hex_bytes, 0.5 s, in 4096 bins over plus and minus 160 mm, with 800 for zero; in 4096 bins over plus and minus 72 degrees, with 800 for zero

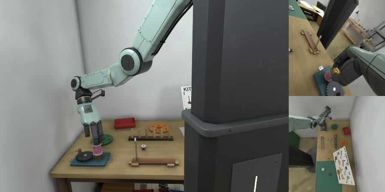R -236 449 849, 0 100 0, 42 0 -91, 19, tips 20 37 148, 31 74 150, 8 76 149, -13 51 67. Base. Camera 1321, -1 29 96, 100 5 0

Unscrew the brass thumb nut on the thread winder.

7FF8057FD800800812CE27FE6938778158C783F8038A8841800800800800800800
